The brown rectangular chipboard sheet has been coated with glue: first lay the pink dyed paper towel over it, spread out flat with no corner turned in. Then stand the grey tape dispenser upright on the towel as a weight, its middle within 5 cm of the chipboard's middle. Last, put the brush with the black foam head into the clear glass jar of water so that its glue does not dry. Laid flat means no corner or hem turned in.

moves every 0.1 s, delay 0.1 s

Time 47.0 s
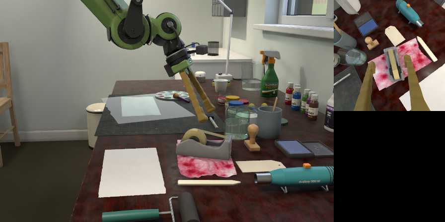C516 R528567481545588486465503406086e399423456

R506487526509513507490
R506492526510513507500
R505493526510513507494
R506494525510513508500
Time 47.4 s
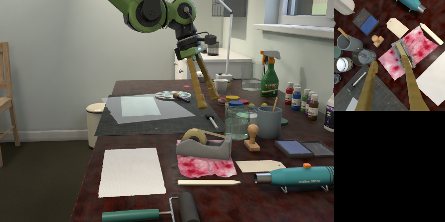C516 R531562492532594491447511416072e399424458

R506496526510513508494
R506498525510513508500
R506499525510513507495
R507501525510513507500
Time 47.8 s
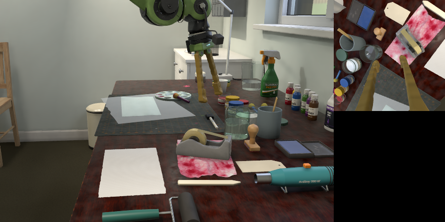C516 R534560503520598500430514430062e405427460

R505503525510513508494
R506504526511513508500
R506506526511514507494
R506507526510514507500
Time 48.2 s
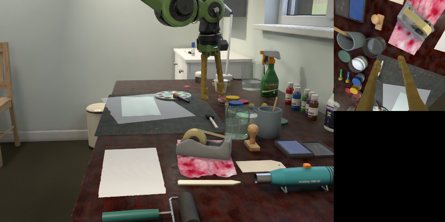C516 R537562515510599512415514449052e412432463

R506509526510513508495
R506511526511513508500
R506512525511513507494
R506513526510513507500
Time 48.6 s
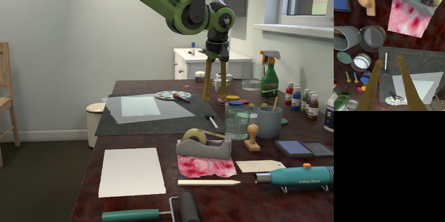C516 R540567527502597525405510469043e420439466

R507514526510513508495
R506512523509512507500
R504510518508510506500
R502507513506507504500
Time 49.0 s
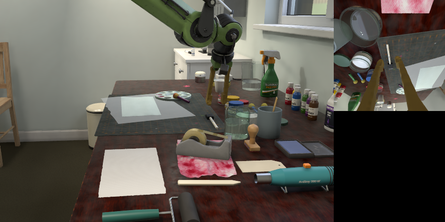C516 R543573537498593538401502488035e427446468

R502504508504504502500
R501500504
R500499500501500500503
R500499499500500500503
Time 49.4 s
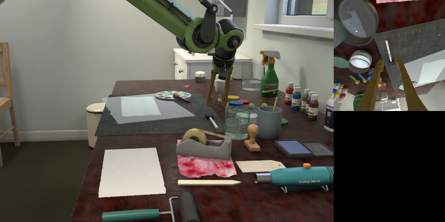C516 R544575541497591542400500493035e429449469

R500499499500500500503
R500499499500500500503
R499498499500500500496
R499498499
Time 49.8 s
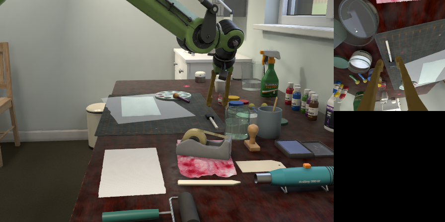C516 R544575541497591542400500493038e430449469

hold
R500499499500500500506
hold
hold
R499503500
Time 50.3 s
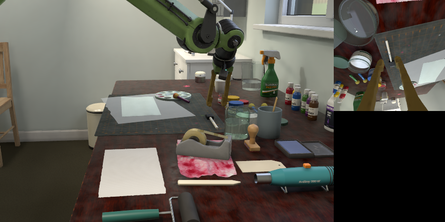C516 R544575541497591542400500493034e429449469

R499509500
R499518500
R498524500
R498527500500501500500
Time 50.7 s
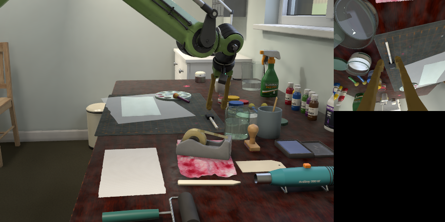C516 R543579541497591542400500493034e431451470

R499526500
R499520499
R499515499
R499511499
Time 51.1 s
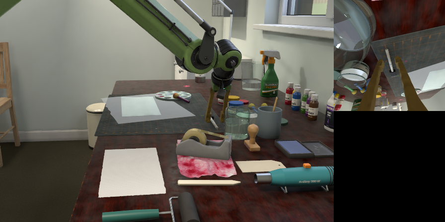C516 R543591541497591542400500494034e435456472

R500508499
R500504499
hold
hold
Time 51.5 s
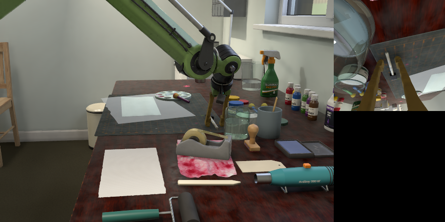C516 R543594541497591542400500494034e436458472

R500502500500500500490
R500500500500500500490
R500500500500500500490
hold
R499500499500500500468
hold
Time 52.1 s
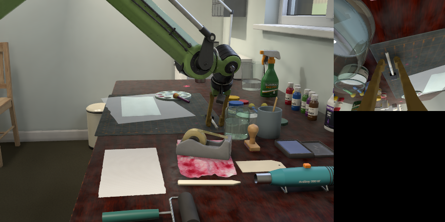C516 R543593541498591542400500494025e436458472

hold
hold
hold
R500500500
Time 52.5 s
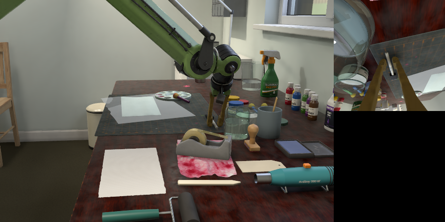C516 R543593541498591542400500494013e436458472

hold
hold
hold
hold
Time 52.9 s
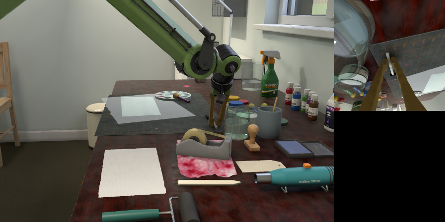C516 R543593541498591542400500494007e436458472

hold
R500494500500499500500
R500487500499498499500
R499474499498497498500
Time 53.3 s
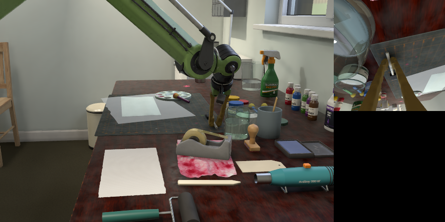C516 R543593541497591542400500494007e436457472

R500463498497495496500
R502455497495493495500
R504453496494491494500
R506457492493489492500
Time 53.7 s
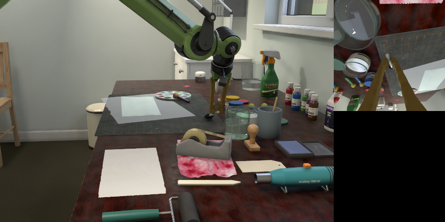C516 R544579541499593537401504486008e430450471

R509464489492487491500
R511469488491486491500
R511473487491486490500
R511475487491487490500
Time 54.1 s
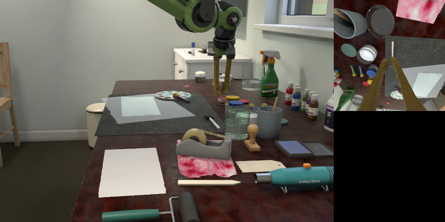C516 R547563537504597526407512467008e424444470

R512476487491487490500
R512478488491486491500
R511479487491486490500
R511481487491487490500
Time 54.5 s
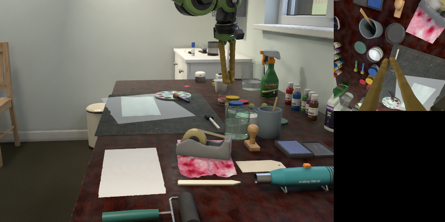C516 R552553531513598514418519446000e420440470

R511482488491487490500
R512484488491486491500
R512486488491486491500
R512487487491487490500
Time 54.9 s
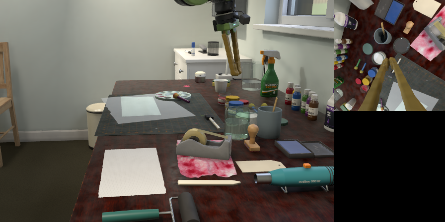C516 R557545526525597505434521428000e417437469

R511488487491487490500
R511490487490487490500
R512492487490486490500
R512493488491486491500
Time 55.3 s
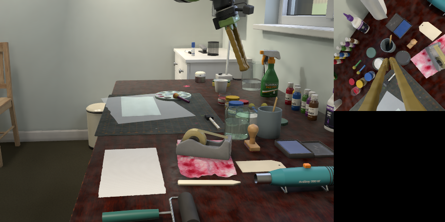C516 R563541521538593498453517414000e413435468

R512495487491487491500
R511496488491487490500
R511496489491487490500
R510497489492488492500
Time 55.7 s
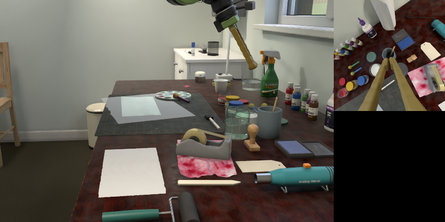C516 R568539516551586495474510404000e411433467

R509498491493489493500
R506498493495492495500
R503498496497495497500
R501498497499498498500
